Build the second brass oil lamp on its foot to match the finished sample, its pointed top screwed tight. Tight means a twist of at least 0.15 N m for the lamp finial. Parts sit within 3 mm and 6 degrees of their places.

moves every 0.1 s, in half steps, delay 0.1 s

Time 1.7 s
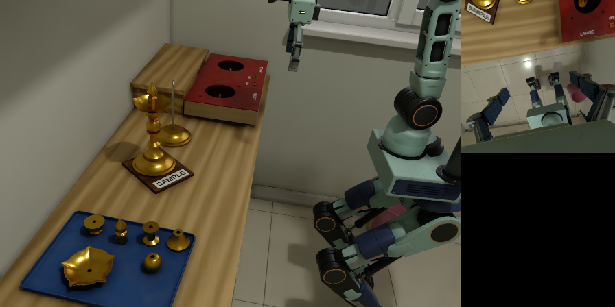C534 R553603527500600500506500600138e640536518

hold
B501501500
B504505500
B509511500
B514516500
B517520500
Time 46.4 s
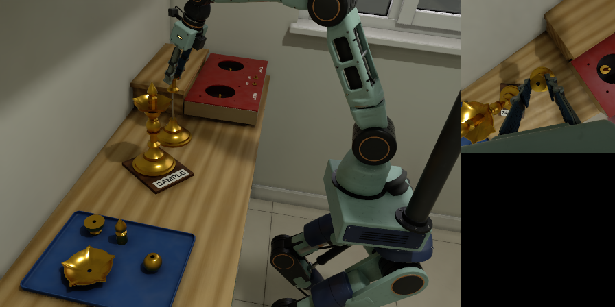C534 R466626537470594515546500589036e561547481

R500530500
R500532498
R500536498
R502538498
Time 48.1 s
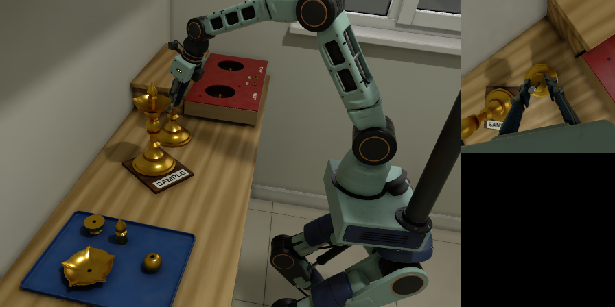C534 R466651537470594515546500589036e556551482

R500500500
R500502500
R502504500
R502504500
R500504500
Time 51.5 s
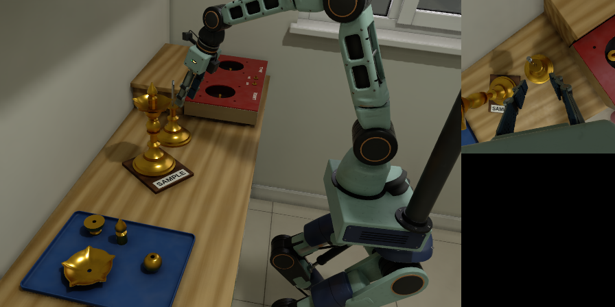C534 R477640532469594516546500589058e568543477

R509500493
R519500486
R526496480
R534494473
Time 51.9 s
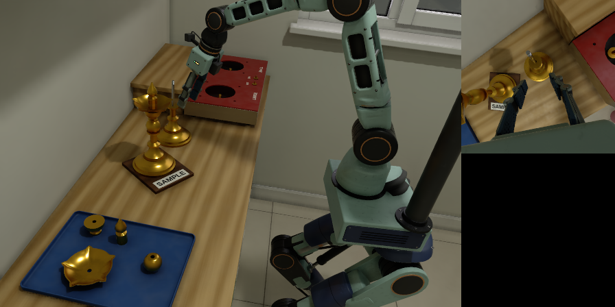C534 R479640530469594515546500589058e570542476

R539494463
R542494452
R547494438500492498500
R550494424500486498504
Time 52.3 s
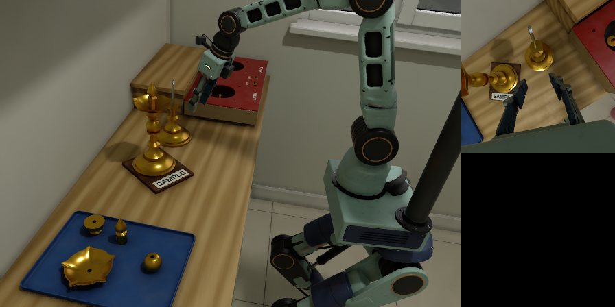C534 R488639520469594516545500589058e580539472

R543496414498482500500
R535500413498482498500
R527502410500482498497
R519502408500480498500
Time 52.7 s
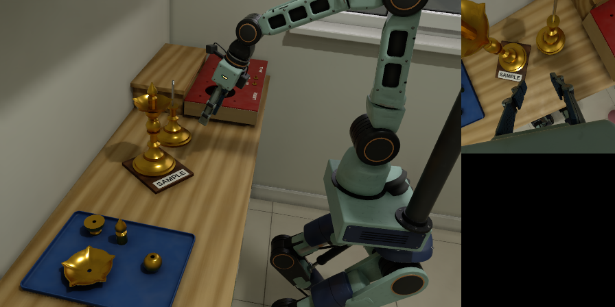C534 R496639504467594512535500594062e595536469

R513504409498480498500
R507504411498482500500
R501506408498482500500
R494506406500482498500
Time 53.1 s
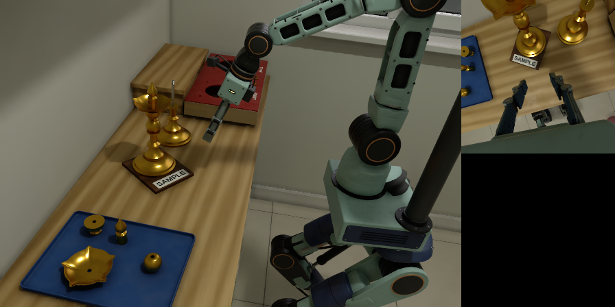C534 R499639481466594507519500598059e602535468

R490508406500480498500
R491506408498480500500
R490506406498482500500
R488508407498482500504
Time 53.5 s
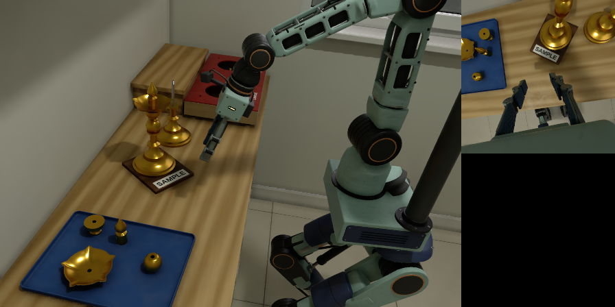C534 R497641461466594502505500600059e601535466

R486510407498480500500
R485508409498480500500
R483508409498482500500
R480510405498482500504
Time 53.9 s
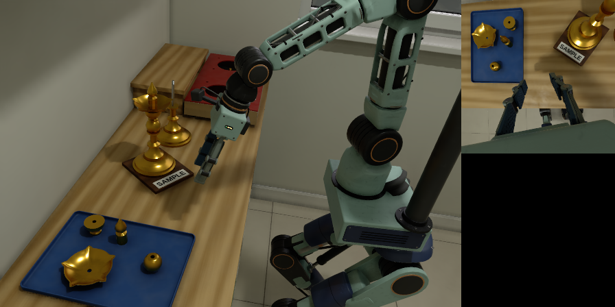C534 R495643443466594498492500600059e594536464

R483514409500480500504
R483516413500480502500
R481518413498482502500
R477524416498482500500
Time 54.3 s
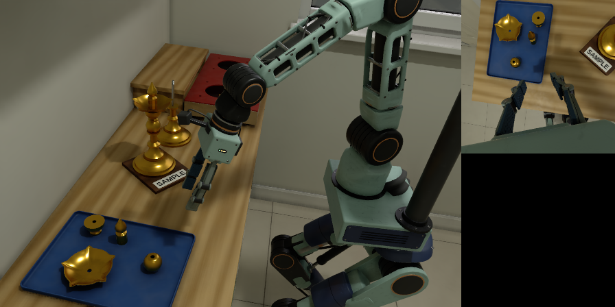C534 R490645423467594493478500598063e585538459

R470534424498482500500
R462544433498482500503
R458556447498488500500
R455566460498494502495
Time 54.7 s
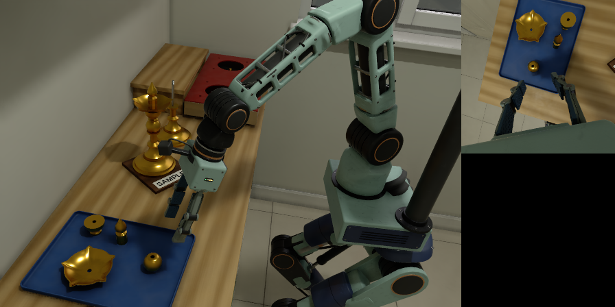C534 R484653406469594488465500594066e572542453

R460570473
R468566482
R477556490
R484544495
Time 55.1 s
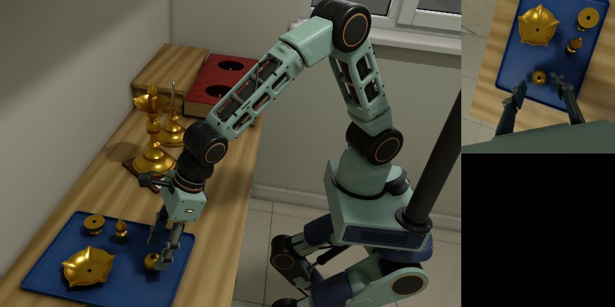C534 R474669398469594487463500593061e558550446

R490532497
R494524498
R496514500
hold
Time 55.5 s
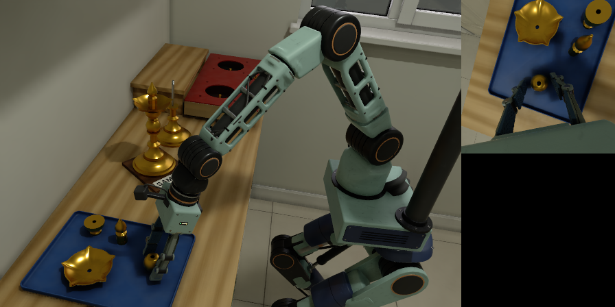C534 R472676397468594487463501593061e553554444

hold
hold
R500500502500500500492
R498500506500500500460
R498500504500500500460
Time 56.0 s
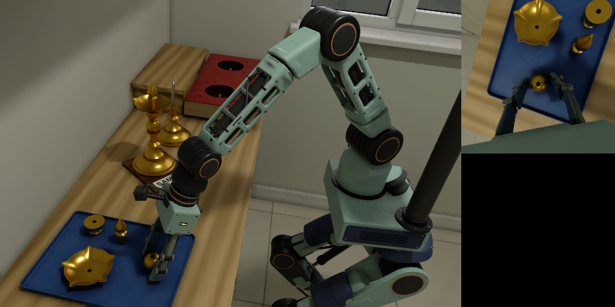C534 R472676398468594487463501593061e553555443

R500500502500500500460
R500500500500500500460
R500500500500500500490
R500500500500500500490
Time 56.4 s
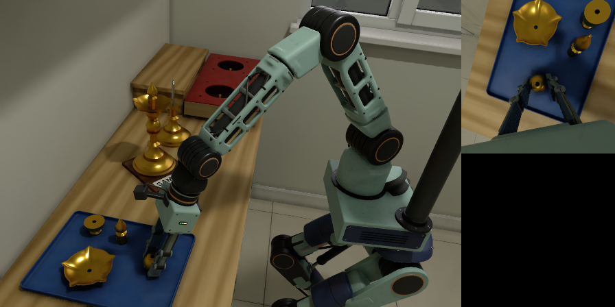C534 R472676398468594487463501593040e553554444

R500500500500500500490
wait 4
R500490500
R502478500
R502464502500500500500
R502454504
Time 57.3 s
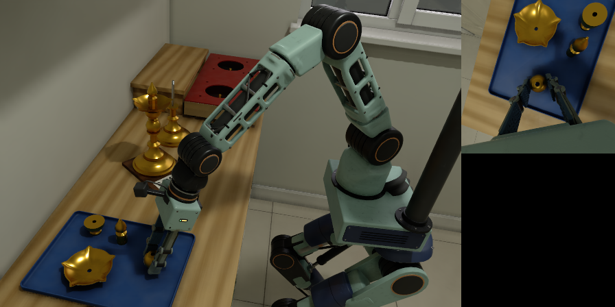C534 R472673398468594487463500593039e554554444

R507446507
R509440515
R513436531500504500500
R516436545500508500500
